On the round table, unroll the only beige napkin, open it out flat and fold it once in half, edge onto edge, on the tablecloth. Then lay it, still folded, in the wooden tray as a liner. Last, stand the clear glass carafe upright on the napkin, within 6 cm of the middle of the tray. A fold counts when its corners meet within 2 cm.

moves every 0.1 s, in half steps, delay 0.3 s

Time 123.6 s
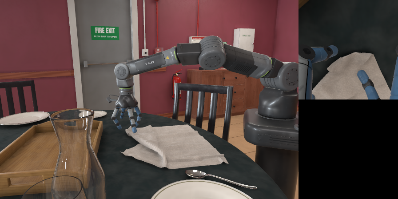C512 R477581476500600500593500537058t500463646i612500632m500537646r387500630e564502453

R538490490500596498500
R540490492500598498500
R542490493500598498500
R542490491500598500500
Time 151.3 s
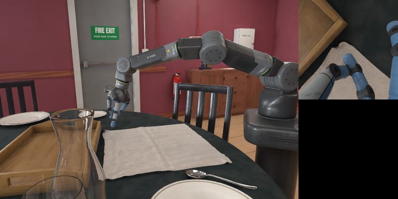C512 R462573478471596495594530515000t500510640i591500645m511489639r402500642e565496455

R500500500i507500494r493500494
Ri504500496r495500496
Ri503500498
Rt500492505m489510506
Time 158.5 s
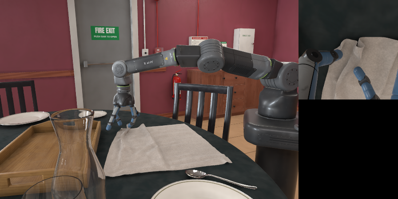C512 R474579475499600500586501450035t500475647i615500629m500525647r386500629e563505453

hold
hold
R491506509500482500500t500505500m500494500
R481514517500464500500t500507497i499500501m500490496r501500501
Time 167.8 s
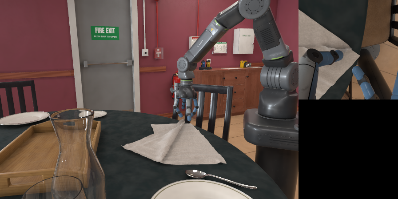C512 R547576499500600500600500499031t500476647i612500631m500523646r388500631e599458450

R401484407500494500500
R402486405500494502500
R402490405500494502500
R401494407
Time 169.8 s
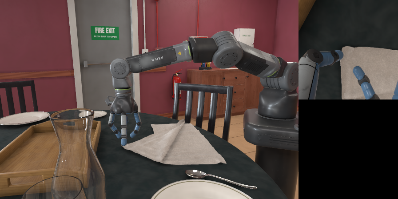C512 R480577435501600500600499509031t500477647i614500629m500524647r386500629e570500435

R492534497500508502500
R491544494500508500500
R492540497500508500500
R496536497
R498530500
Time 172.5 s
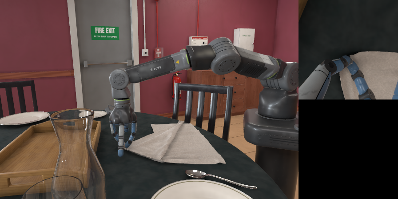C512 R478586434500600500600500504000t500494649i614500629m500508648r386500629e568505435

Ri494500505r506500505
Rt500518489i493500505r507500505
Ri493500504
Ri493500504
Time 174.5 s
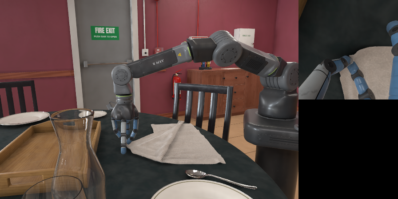C512 R481581433500600500600500503000t500494648i590500645m501507648r409500644e570497437

R586416469500516500500
R588418470500518498500
R592420468500520498500
R594422470500524498500
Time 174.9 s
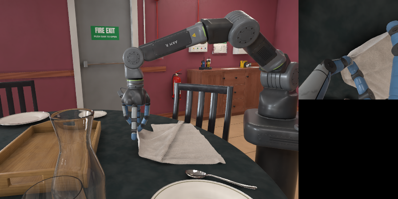C512 R493566429500600499600500497000t500494648i590500645m501507648r411500645e582481432

R596436471500526498500
R596468471500528498500
R596506467500526498500
R592538470502524498500
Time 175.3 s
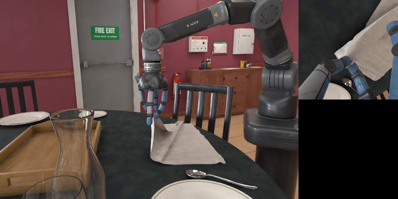C512 R509552423500600499599500485000t500495648i590500645m501507648r411500645e598467430

R588560472502520498500e550476506
R583570473500518498500e540482504
R581572473500518500500e539488496
R581574473500518500500e536492492
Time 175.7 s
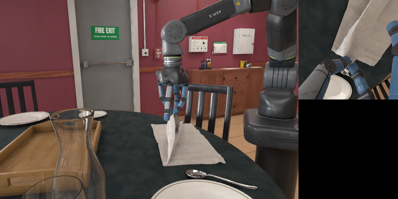C512 R525550418500600499595500469000t500495648i590500645m501507648r411500645e612459431

R577570474500518500500m499477485e526492500
R566558478500516498500e517492505
R549542486500512500500e509494508
R528524492e505496507
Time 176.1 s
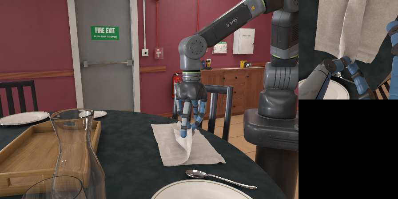C512 R540562414500600500591500459000t500495648i590500645m501507648r411500645e618456431

hold
hold
R500500500
hold
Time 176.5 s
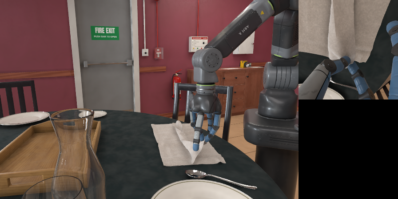C512 R549571411500600500588500452000t500495648i590500645m501507648r411500645e621455432

hold
R500500500
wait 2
R511508496
R526520488
R541530482e506498501
R550538480e506498503
R543540483
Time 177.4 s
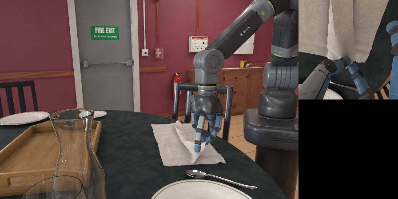C512 R550572410500600499588500452000t500495648i590500645m501507648r411500645e621455432

R533540485e494504497
R522536489e489506494
R515532494
R509522497
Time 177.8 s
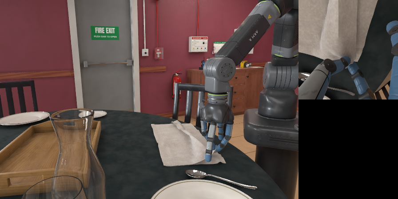C512 R558578407500600500588500452000t500495648i590500645m501507648r411500645e622455432

R504512499
hold
hold
hold
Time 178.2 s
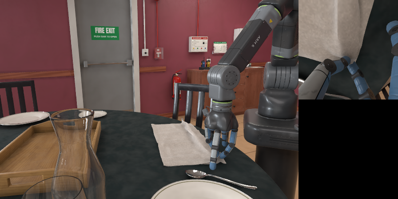C512 R560583406500600500588500452000t500495648i590500645m501507648r411500645e621456431

R500500498
R502500498t500512492i503500499m499483488r496500498
R507500495t500498497i513500493m499498495r488500493
R509498493t500486498i518500489m499512498r479500488
R514482490t500484499i516500489m499516500r484500490
R513462492t500484500i513500491m500517501r488500492
R500438500t500492501i508500494m500509501r494500495
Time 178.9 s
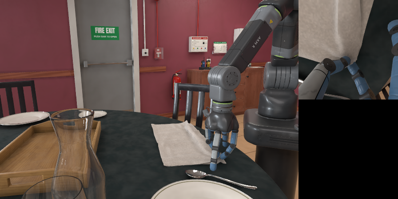C512 R561584405500600499588500452000t500494647i594500643m501508647r407500643e621456430

R484424510i505500496r496500497e526480528
R468428521500494498500r496500496e519488521
R459440530500484498500r498500498e511494508
R449460542500474500500e496500499
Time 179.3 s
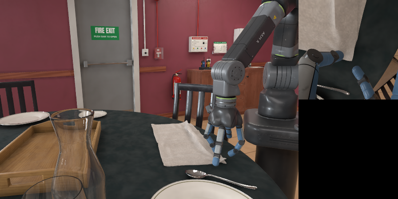C512 R563578404500600499588500452031t500477646i613500631m500523646r389500633e624454434

R441474549500466500500e487506494
R439482555500460500500e478510488
R437484555500458500500e475514482
R436486557500460500500e474518475
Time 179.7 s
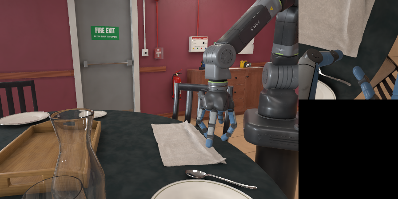C512 R556567409500600499591499459032t500476647i614500629m500524646r386500630e626452436

R439488553500462502500e474520472
R448490544500468502500e478520472
R462492534500474502500e484518475
R476494521
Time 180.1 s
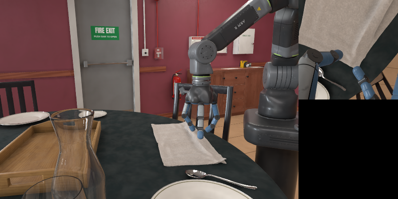C512 R545564418501600499598499481032t500476647i614500629m500524646r386500629e622454434

hold
hold
hold
hold
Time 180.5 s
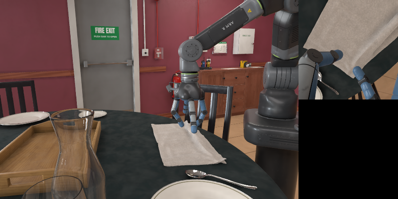C512 R538563425500600499600500498032t500476647i614500629m500524646r386500629e619457429

R500504510500488500500t500495499m500506500e499504496
R500508526500474500500t500489499m500511500e497504495
R498514548500454500500t500485500m500516500e490504496
R495520566500438500500t500483500m500518500e483502505
R494524578500426500500t500483500m500519500
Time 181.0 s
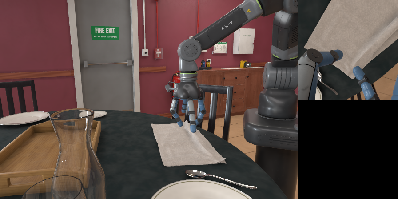C512 R537563426500600499600500500034t500475647i614500629m500525646r386500629e618457429

R494526586500420500500t500482500m500519500e472498524
R494524586500418502500t500482500m500519500e472498524
R494524586500416502500t500482500m500519500
R494524586500416502500t500483500m500518500
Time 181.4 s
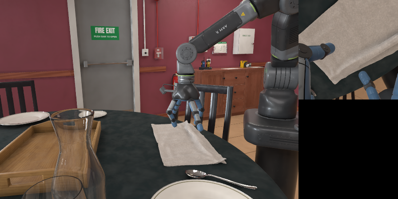C512 R537566435501600499595500532074t500455647i614500629m500544647r386500629e616458430

R494524588500416502500t500488500m500513500e466500533
R494526588500416502500e466506525
R494526586502416500500
R494526586502418500500
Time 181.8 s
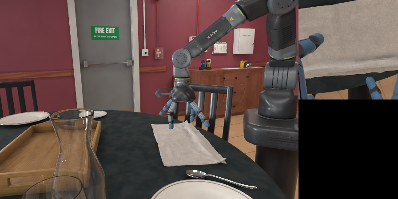C512 R536570450500600499568500574120t500432647i614500629m500567647r386500629e610457435

R495522582500422500500
R495518568500436502500e471506530
R496514550500452502500e478508511
R498508526500472500500
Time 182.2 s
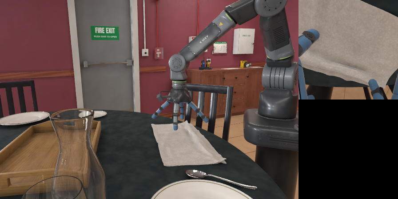C512 R535574466500600500524500597133t500426647i614500629m500574647r386500629e604458440

R500504512500488500500
hold
hold
R500500500
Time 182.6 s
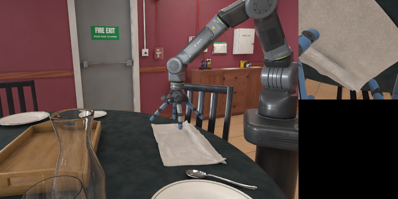C512 R534577475500600499492501600133t500426647i614500629m500574647r386500629e600459444

hold
R504508503
R507526505
R515538510
R520542513
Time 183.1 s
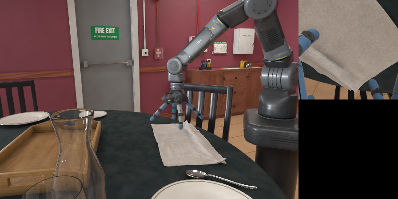C512 R534577476500600499491501600133t500426647i614500629m500574647r386500629e600460444

R528532515
R535520512
R539508510
R541502511
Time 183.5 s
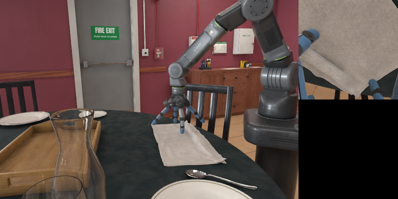C512 R537583477500600499491501600133t500426647i614500629m500574647r386500629e597461444

R541500511
R541500511
R541500511
R541500511
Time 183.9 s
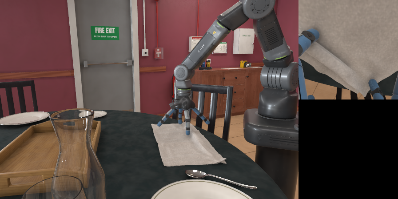C512 R543585479500600499491501600133t500426647i614500629m500574647r386500629e599459446

R541500513
R541502513
R535490512e526486504
R527470508e535484496
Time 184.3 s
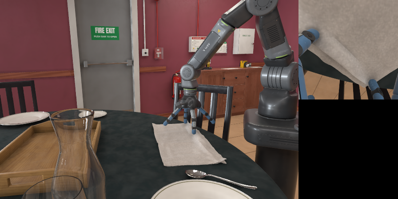C512 R550585481500600499491501600133t500426647i614500629m500574647r386500629e603456448

R504454499e535490481
R472448485e520500467
R442452472e498512459
R423460465
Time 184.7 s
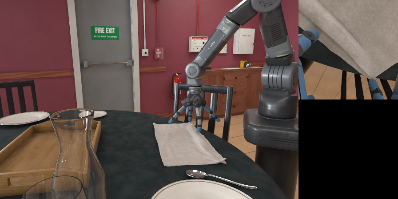C512 R556582483500600499491501600133t500426647i614500629m500574647r386500629e608454449

R419470463
R424476466
R444484473
hold
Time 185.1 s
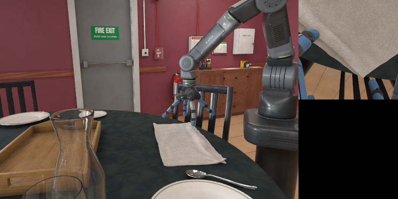C512 R546574479500600500491500600133t500426647i614500629m500574647r386500629e609454444

hold
hold
hold
R500500500
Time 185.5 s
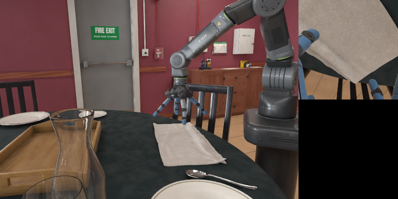C512 R537572474500600500491500600133t500426647i614500629m500574647r386500629e605458440

Rt500498500i496500503m500502500r504500503
Rt500494500i487500509m500506500r512500509
Rt500492500i478500514m500509500r522500514
Rt500493501i477500514m500509500r523500514
Rt500494500i483500509r517500509
hold
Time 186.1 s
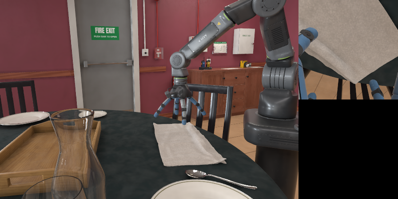C512 R537572474500600499491501600141t500421647i607500635m500578647r393500635e605458440

hold
hold
R480496489500504502500t500503500i497500501m500497500r504500501
R457490477499510504500t500509500i491500500m500492500r509500500
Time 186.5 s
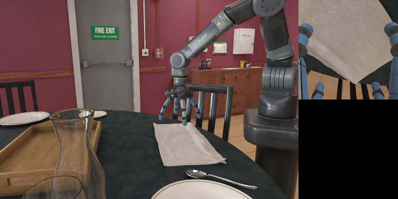C512 R537572474500600499491501600150t500414647i587500646m500586647r413500646e605458440

R425484460497518508500t500511500i488500500m500489500r512500500
R405480448496524512500t500510499i489500499m500490499r511500499
R390478440496528514500t500508499i489500499m500490499r511500499
R385476435496530514500t500506500i488500500m500490500r511500500
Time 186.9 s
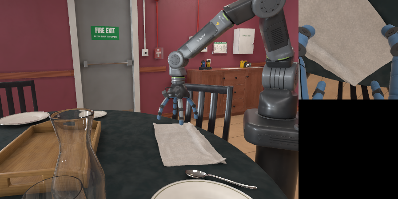C512 R533571472499600499494501600144t500420647i580500647m500580647r420500647e604459439

R381476434494530513500t500505500i487500500m500489500r512500500e457548467
R381478434494530515500t500506500i487500500m500488500r513500500
R381484434494530515500t500507500i488500500m500489500r512500500
R381490432493530517500t500508500i488500500m500488500r512500500
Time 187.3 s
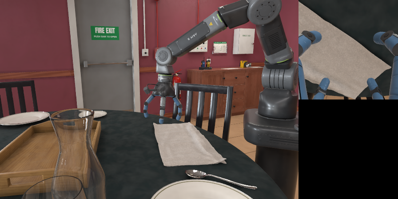C512 R514567462491600498511503599120t500431647i565500646m500567647r434500646e598464435

R383498433491530519500t500509500i488500500m500488500r512500500
R383506435488528522500t500509500i488500500m500488500r512500500
R383512435486528524500t500509500i489500500m500488500r512500500
R381514434486528524500t500510500i495500500m500495500r505500500
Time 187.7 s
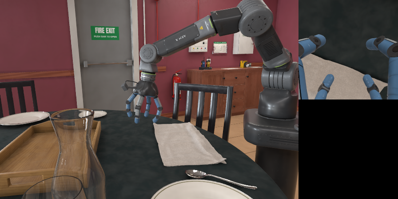C512 R493564450482598497528509595098t500439647i550500646m500553647r449500646e590474430

R381514434486528522500t500512500i496500500m500494500r505500500
R387514437488526522500t500512500m500496500
R403512446489522520500t500501500i495500499m500495499r505500499
R424510457491518517500t500504498i489500497m500488497r511500497
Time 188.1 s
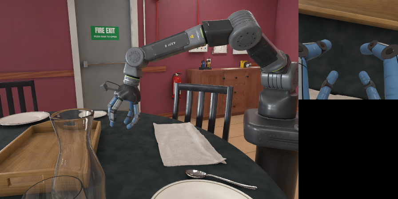C512 R472566438469595493542520588074t500452647i540500646m500542647r460500647e581485429

R453506476t500501500i500501500m500499500r500501500
R477502490497506506500t500507499i496500499m500495499r505500499
Rt500500501i505500502m500505501r495500502
Rt500501501
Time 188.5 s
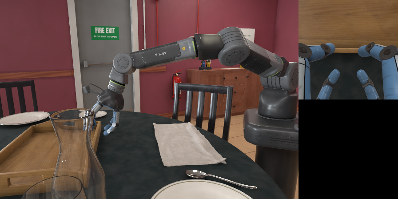C512 R456568429459591493551530581058t500459646i533500645m500533645r467500645e573497430

R500500500r495500501
Rt500501500
R496512499i501500500
R488534498
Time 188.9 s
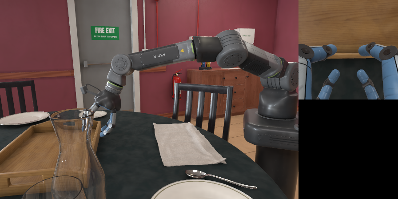C512 R455568429457590493552531580059t500461647i536500647m500536646r464500647e572500431

R484554497
R486560498
R490556496
R494550499
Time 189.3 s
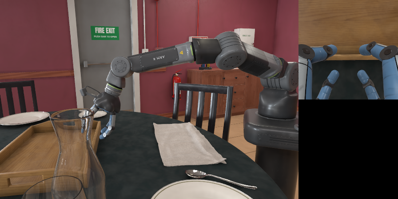C512 R453571428457590493552531580059t500462647i537500647m500537646r462500647e572501431

R498538500
R500522500
hold
hold
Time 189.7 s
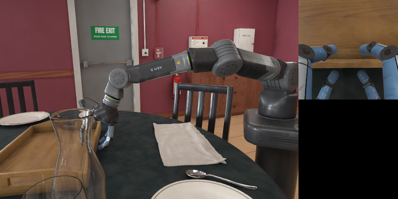C512 R452580428457590493552531580059t500462646i537500647m500537646r462500647e569507432

hold
Rt500503500i497500500m500498500r503500500
Rt500505500i495500500m500496500r505500500
Ri495500500
Rt500505500i495500500m500496500r505500500
Rt500505500i495500500m500496500r505500500
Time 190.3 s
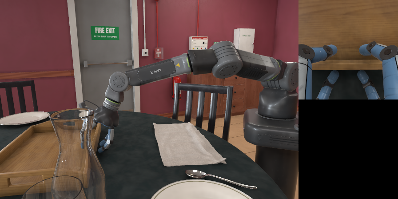C512 R452582428457590492552531580058t500463646i537500647m500537646r463500647e569508432

Rt500505500i495500500m500496500r505500500
Rt500505500i495500500m500496500r505500500
Rt500505500i495500500m500496500r505500500
Rt500505500i495500500m500496500r505500500
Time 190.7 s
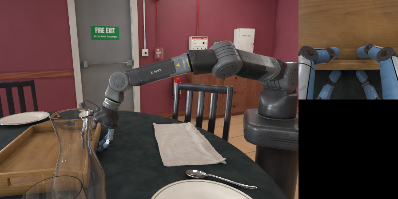C512 R452582428457590492552531580047t500469646i531500647m500532646r469500647e569508432

Rt500505500i494500500m500496500r505500500
Rt500505500i494500500m500496500r505500500
Rt500505500i494500500m500496500r505500500
Rt500505500i494500500m500496500r501500500
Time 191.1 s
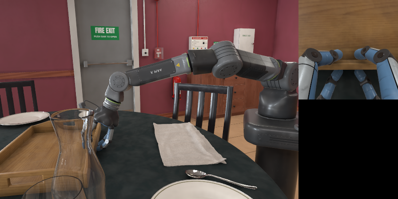C512 R452582428457590492552531580036t500476646i525500647m500528646r474500647e569508432

Rt500505500i494500499m500496500
Rt500499500i494500500m500496501
Rt500503499i495500498m500496499r506499498
Rt500509495i488501493m501488494r515499493
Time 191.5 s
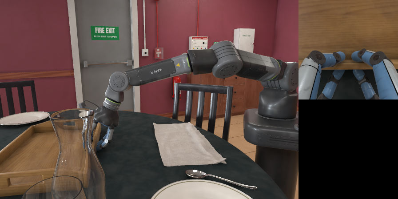C512 R452582428457590492552531580026t500481647i519500647m500523646r478501647e569508432

Rt500516492i480501488m501480489r523499489
Rt500516491i478502487m502479488r524498487
Ri480504488m504481490r520495489
Rm507484492r517492491
Ri482507489m508485492r516490492
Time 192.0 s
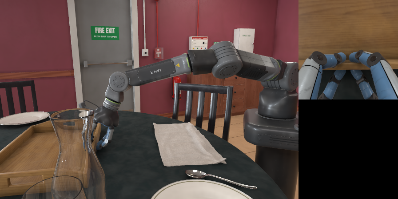C512 R452582428457590493552531580019t500484646i514498646m497519645r481503645e569509432

Rm509485492r516489492
hold
Ri482508489m510485492r516487491
R508498501
R522498503i482509489m511485492r516485491
R543498507
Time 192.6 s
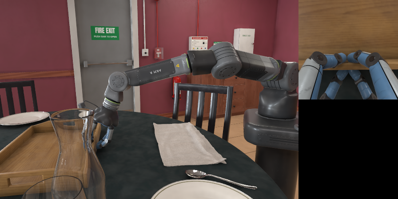C512 R452582428458590493552531580016t500484646i512497645m496517644r484505644e568509432

R563498510i481510488m512486492r515484491
R577498510
R585498512t499516491i481512487m513487493r515483492
R588498510
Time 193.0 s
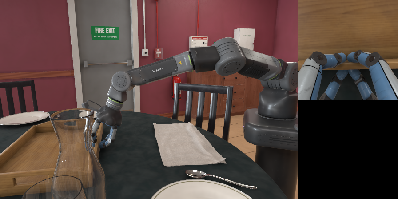C512 R456582429458590493552531580016t500484646i513496646m496516643r485505644e570506430

R589498512
R587498512t499516491i480513486m514487493r514483492
R587498512
R585498512
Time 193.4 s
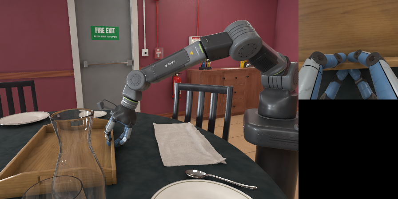C512 R470582431458590493552531580016t500484646i513496646m497516643r485505644e579493424

R585498512t499516491i479515486m514487493
R579498511
R571498509e544452505
R555498509
